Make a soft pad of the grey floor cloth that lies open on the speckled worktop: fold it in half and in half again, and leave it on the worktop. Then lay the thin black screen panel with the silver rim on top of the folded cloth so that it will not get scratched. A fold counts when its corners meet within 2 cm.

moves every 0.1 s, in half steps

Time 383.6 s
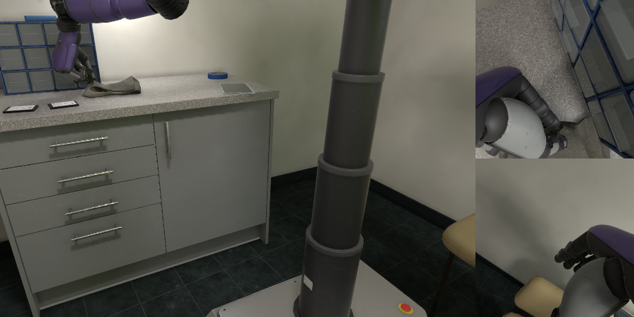C523 R714473560500600500589500546168t526481716i537682718m507683719r478684713l451681680e728446443 L336561634533573560566437540000t525429717i530405721m512421610r482425598l461427589e441482548

L495476504507500492500
L495478506505498494500
L495480506504496492500
L495478509505498491500
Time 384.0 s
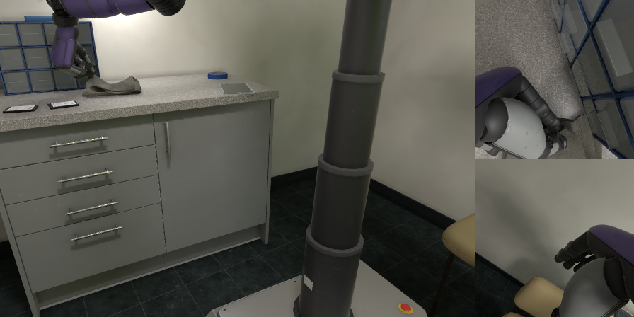C523 R714473560500600500589500546168t526481716i537682718m507683719r478684713l451681680e728447443 L336555636535569563562432539000t525429717i530405721m512421610r482425598l461427589e439479549

L493480511507498492500
L493480513505498494500
L493482511504496495500
L493484511504498495500
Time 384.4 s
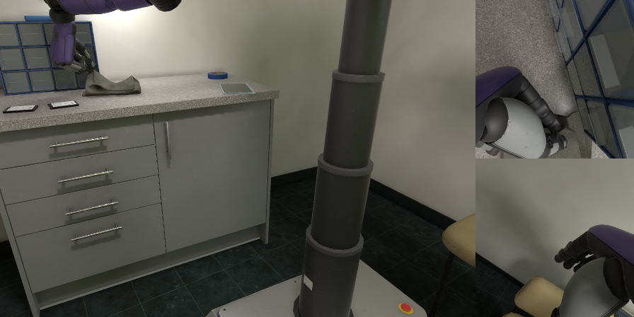C523 R714473560500600500589500546168t526481716i537682718m507683719r478684713l451681680e728447443 L335550639537564567557427538000t525429717i530405721m512421610r482425598l461427589e437476551

L495492506502500496500
L494498502
hold
hold
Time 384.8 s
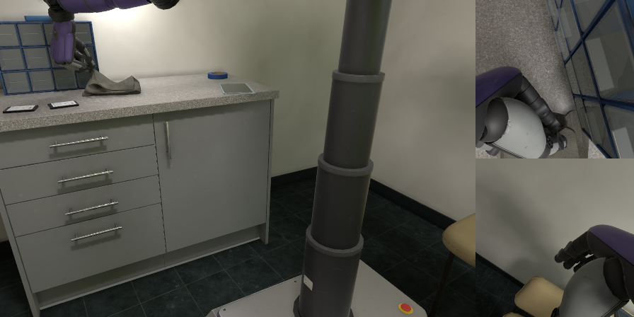C523 R714473560500600500589500546168t526481716i537682718m507683719r478684713l451681680e728447443 L336549640538563568556426537000t525429717i530405721m512421610r482425598l461427589e436475553

hold
hold
hold
hold
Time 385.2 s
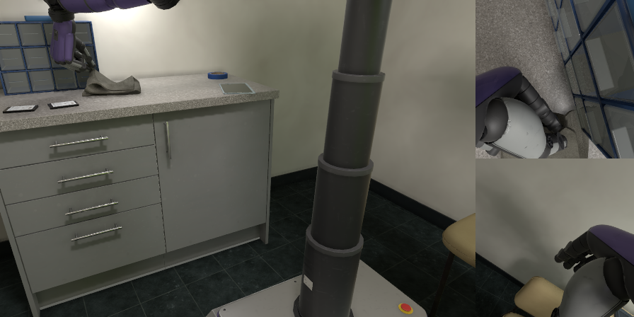C523 R714473560500600500589500546168t526481716i537682718m507683719r478684713l451681680e728447443 L336549640538563568556426537000t525429717i530405721m512421610r482425598l461427589e436475553

hold
hold
hold
hold
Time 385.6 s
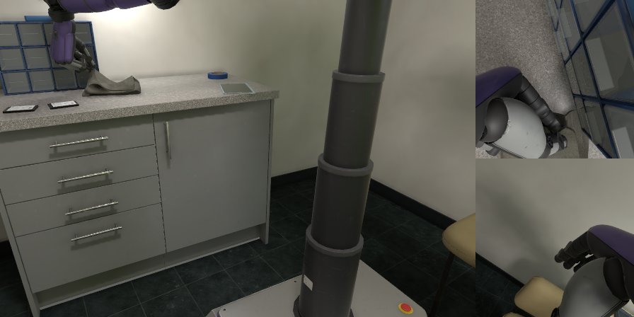C523 R714473560500600500589500546168t526481716i537682718m507683719r478684713l451681680e728447443 L336549640538563568556426537000t525429717i530405721m512421610r482425598l461427589e436475553

hold
hold
hold
L494500499
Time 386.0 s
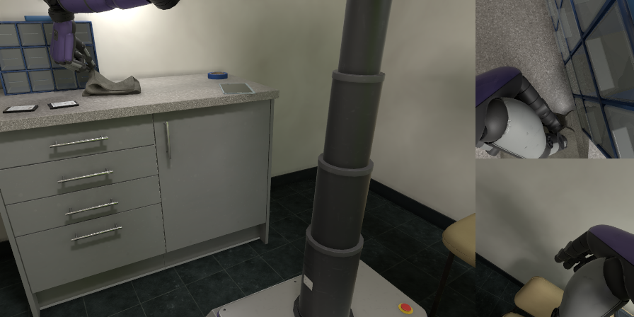C523 R714473560500600500589500546168t526481716i537682718m507683719r478684713l451681680e728447443 L336549639538563568556426537000t525429717i530405721m512421610r482425598l461427589e436475553

hold
hold
hold
hold
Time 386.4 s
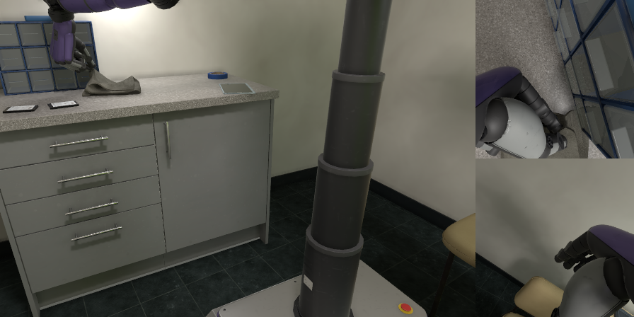C523 R714473560500600500589500546168t526481716i537682718m507683719r478684713l451681680e728447443 L336549640538563568556426537000t525429717i530405721m512421610r482425598l461427589e436474553

hold
hold
hold
hold
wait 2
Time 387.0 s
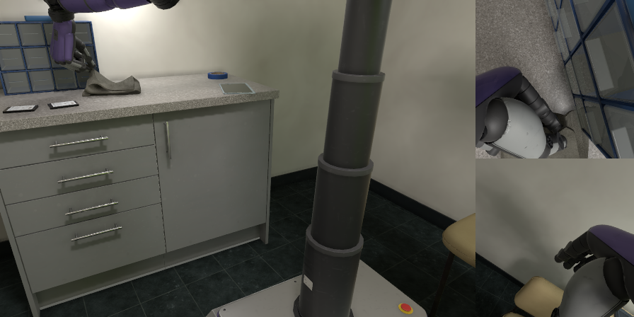C523 R714473560500600500589500546168t526481716i537682718m507683719r478684713l451681680e728447443 L336549640538563568556426537000t524429717i530405721m512421610r482425598l461427589e436474553

L490512500503498498500
L486526501506496495500
L481532502507494492500
L480534500505492494500
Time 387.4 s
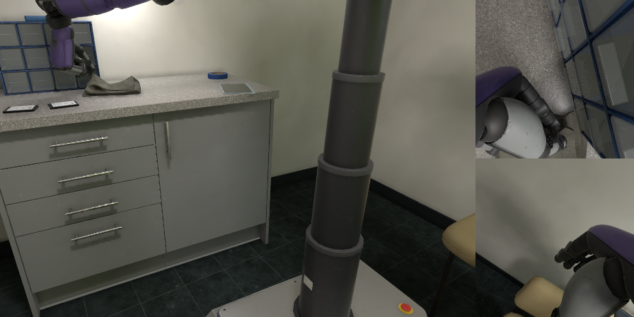C523 R714473560500600500589500546168t526481716i537682718m507683719r478684713l451681680e728447443 L334554641540557572551421534000t524429717i530405721m512421610r482425598l461427589e434471556

L478532502506492495500
L478534497505492496500
L473532498505490496500
L472536496502490496500
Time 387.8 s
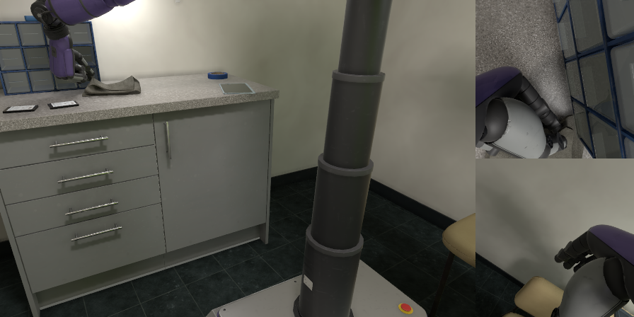C523 R714473560500600500589500546168t526481716i537682718m507683719r478684713l451681680e728447443 L332559642539550578546417530000t524429717i530405721m512421610r482425598l461427589e431464562

L471540492502488496500e502504499
L511598446495482484500e528558461
L500548477495490494500e536582449
L392364606525498526500e498492507
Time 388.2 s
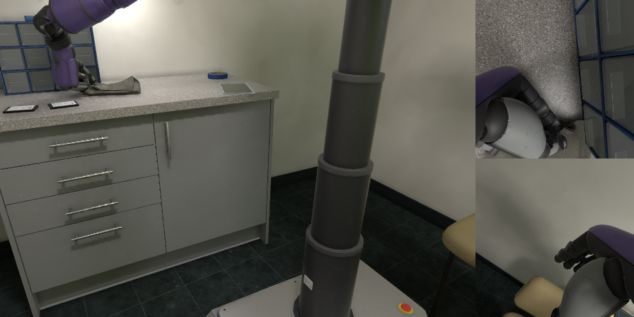C523 R714473560500600500589500546168t526481716i537682718m507683719r478684713l451681680e728447443 L331563642534545583543414529000t524429717i530405721m512421610r482425598l461427589e430463563

L379298667519522541500e469404577
R500500500 L486504501500500500500
R500504500 L490538500
R496498495 L488528497
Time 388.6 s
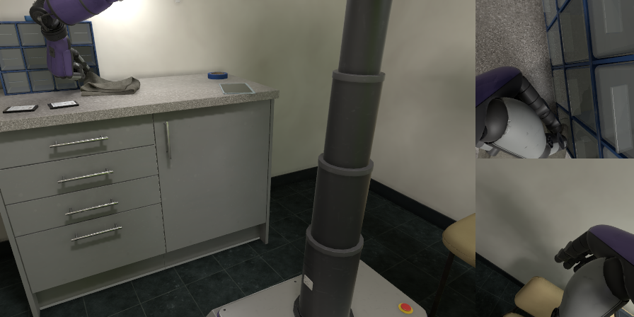C523 R714473561500600500589500546168t526481716i537682718m507683719r478684713l451681680e728447443 L326555648533542584548415524000t525429717i530405721m512421610r482425598l461427589e428458565

hold
L483502498
R498500501 L482504499
L482508499
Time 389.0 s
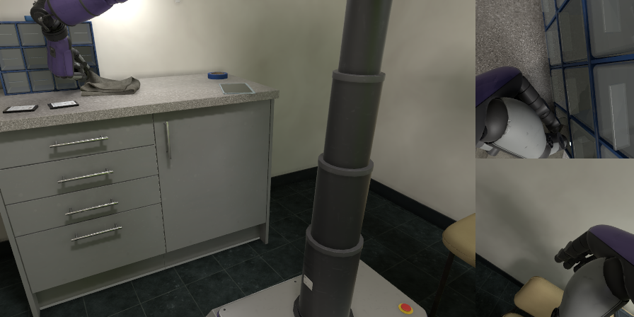C523 R715473560500600500589500546168t526481716i537682718m507683719r478684713l451681680e728447442 L326554648532542585548415524000t526429717i529405721m512421610r482425598l461427589e429460564

hold
hold
hold
hold
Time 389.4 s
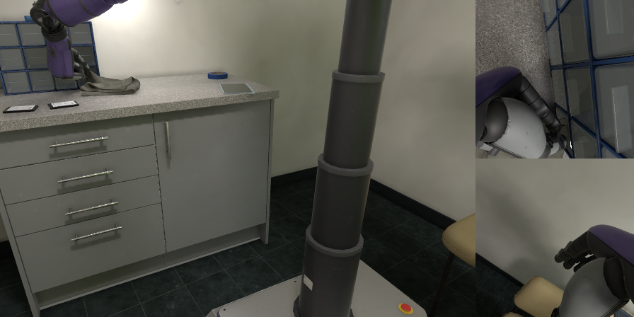C523 R714473560500600500589500546168t526481716i537682718m507683719r478684713l451681680e728447442 L326555648532542585548415523000t525429717i530405721m512421610r482425598l461427589e429460564

L482504499
hold
hold
hold
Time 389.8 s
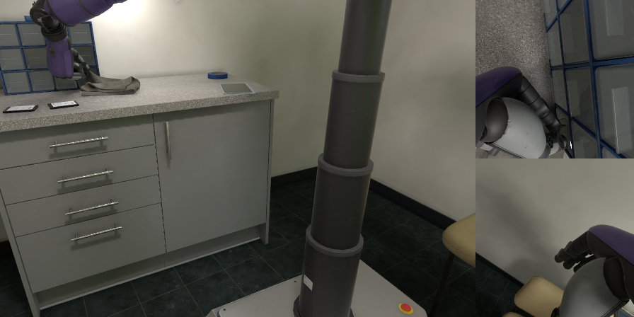C523 R714473560500600500589500546168t526481716i537682718m507683719r478684713l451681680e728447442 L326555647532542585548415524000t525429717i530405721m512421610r482425598l461427589e429459564

R496498501
hold
R498498497 L483504501
hold
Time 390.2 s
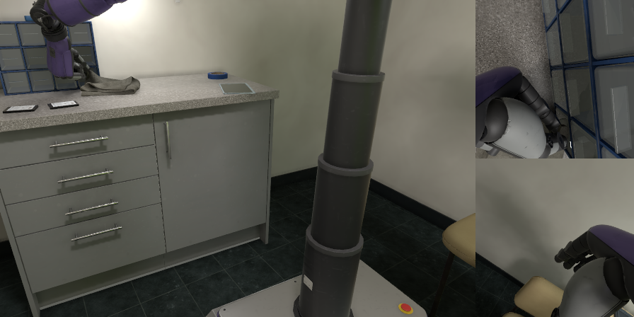C523 R714473560500600500589500546168t526481716i537682718m507683719r478684713l451681680e728447443 L326555648532542585548415524000t525429717i530405721m512421610r482425598l461427589e429460564

L484504499
hold
hold
hold
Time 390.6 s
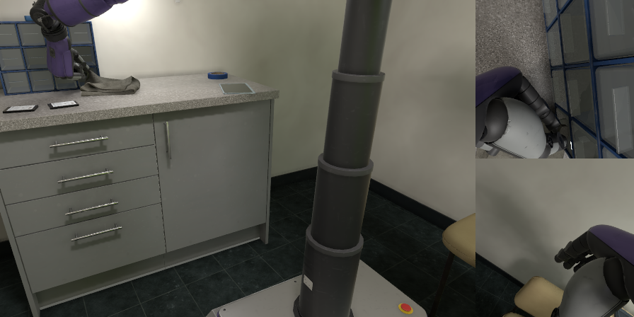C523 R714473560500600500589500546168t526481716i537682718m507683719r478684713l451681680e728447442 L326555647532542585548415524000t525429717i530405721m512421610r482425598l461427589e429460564

L483504501
hold
R497498500
hold
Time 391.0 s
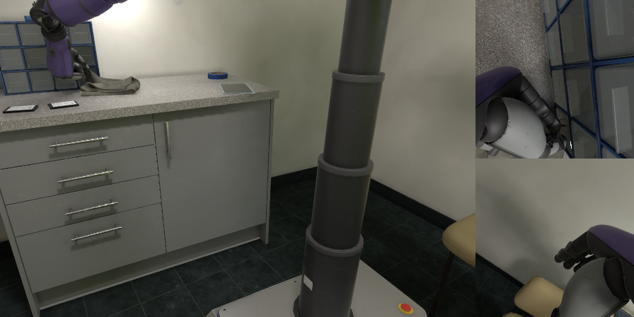C523 R714473560500600500589500546168t526481716i537682718m507683719r478684713l451681680e728447443 L326555647532542585548415523000t525429717i530405721m512421610r482425598l461427589e429460564

hold
hold
hold
hold
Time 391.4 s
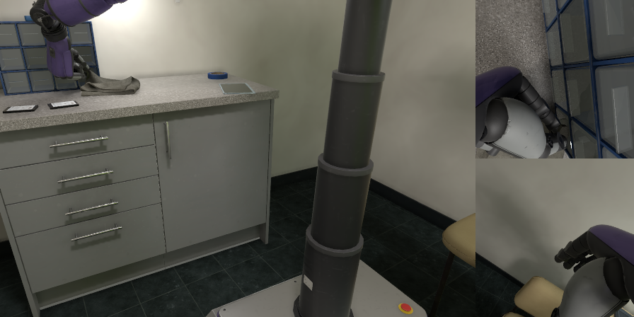C523 R714473560500600500589500546168t526481716i537682718m507683719r478684713l451681680e728447443 L326555647532542585548415523000t525429717i530405721m512421610r482425598l461427589e429460564

hold
hold
hold
hold
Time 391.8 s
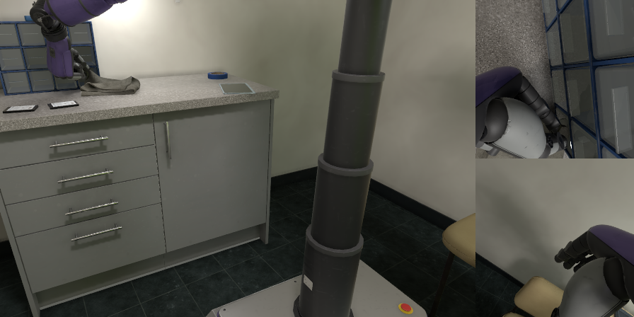C523 R714473560500600500589500546168t526481716i537682718m507683719r478684713l451681680e728447443 L326555648532542585548415524000t525429717i530405721m512421610r482425598l461427589e429460564

hold
hold
hold
hold
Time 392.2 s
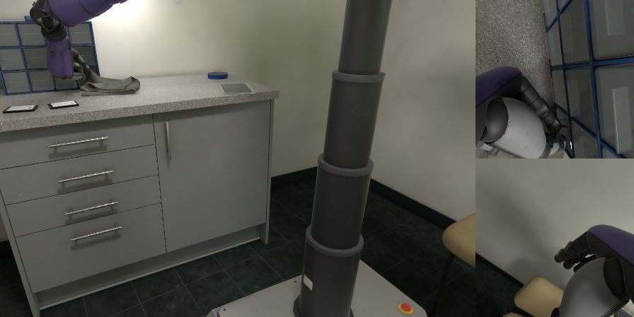C523 R714473560500600500589500546168t526481716i537682718m507683719r478684713l451681680e728447443 L326555647532542585548415524000t525429717i530405721m512421610r482425598l461427589e429460564

hold
hold
hold
hold
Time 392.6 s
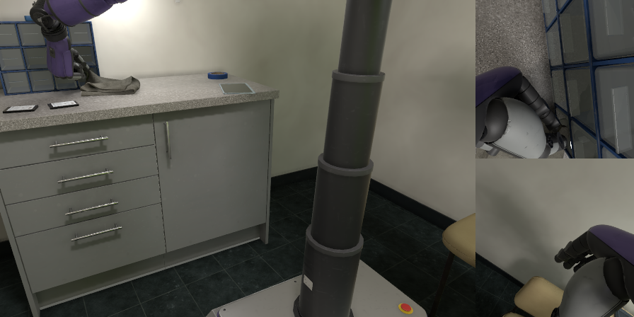C523 R714473560500600500589500546168t526481716i537682718m507683719r478684713l451681680e728447443 L326555648532542585548415523000t525429717i530405721m512421610r482425598l461427589e429460564

hold
hold
hold
hold
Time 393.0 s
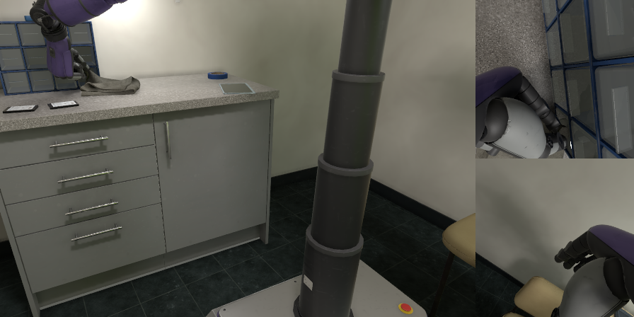C523 R714473560500600500589500546168t526481716i537682718m507683719r478684713l451681680e728447443 L326555647532542585548415523000t525429717i530405721m512421610r482425598l461427589e429460564

hold
hold
hold
hold
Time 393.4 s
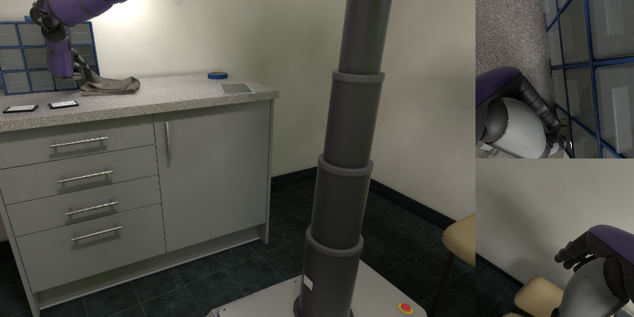C523 R714473560500600500589500546168t526481716i537682718m507683719r478684713l451681680e728447443 L326555647532542585548415523000t525429717i530405721m512421610r482425598l461427589e429460564

hold
hold
hold
hold
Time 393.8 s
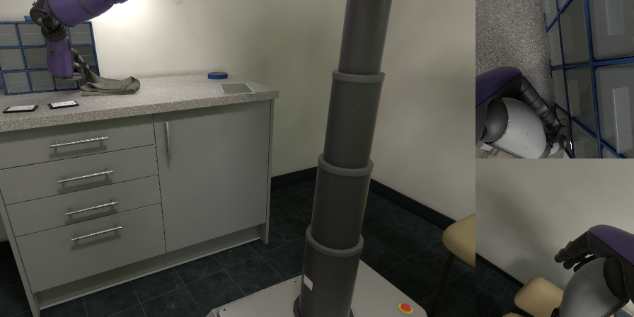C523 R714473560500600500589500546168t526481716i537682718m507683719r478684713l451681680e728447443 L326555647532542585548415523000t525429717i530405721m512421610r482425598l461427589e429460564

hold
hold
hold
hold
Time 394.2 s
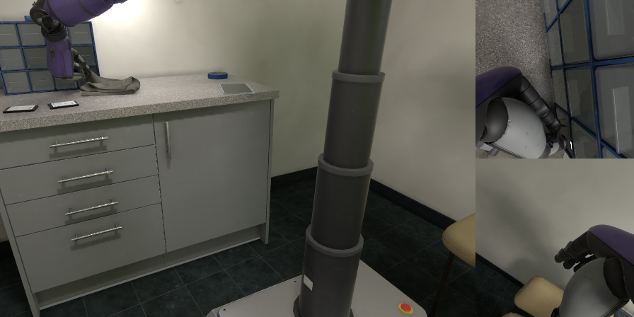C523 R714473560500600500589500546168t526481716i537682718m507683719r478684713l451681680e728447443 L326555647532542585548415523000t525429717i530405721m512421610r482425598l461427589e429460564

hold
L486504498
L486502495498502501500
L491502492497502502500
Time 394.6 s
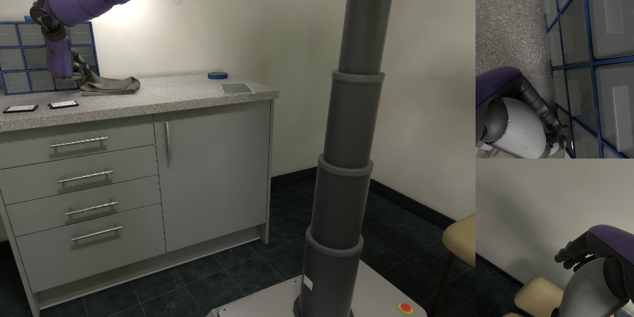C523 R714473560500600500589500546168t526481716i537682718m507683719r478684713l451681680e728447443 L326554647532543584549416524000t525429717i530405721m512421610r482425598l461427589e429461563

L494500492497504502500
L497500492498504501500
L496498495500504503500
R496498498 L499500493
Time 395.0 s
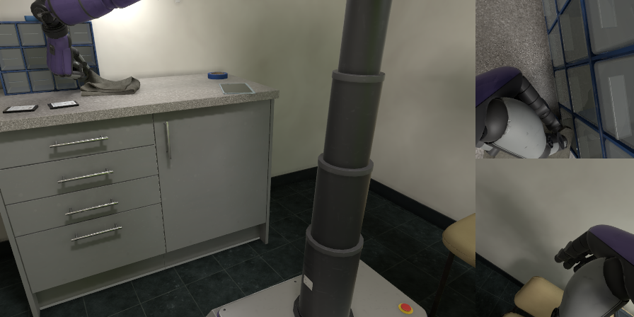C523 R714473560500600500589500546168t526481716i537682718m507683719r478684713l451681680e728447443 L327554645533547582551418526000t525429717i530405721m512421610r482425598l461427589e432467558

L501500492500504500500
L502500493500504500500
L499500493498504501500
L501502492
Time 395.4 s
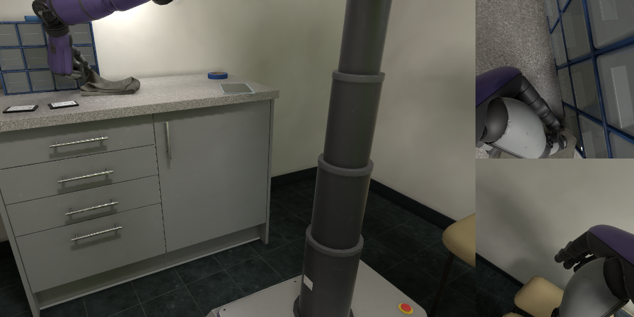C523 R714473560500600500589500546168t526481716i537682718m507683719r478684713l451681680e728447443 L329554643533549580553420527000t525429717i530405721m512421610r482425598l461427589e434471554

L501500494500502500500
L499502493498502501500
L501502492
L502502493500504500500
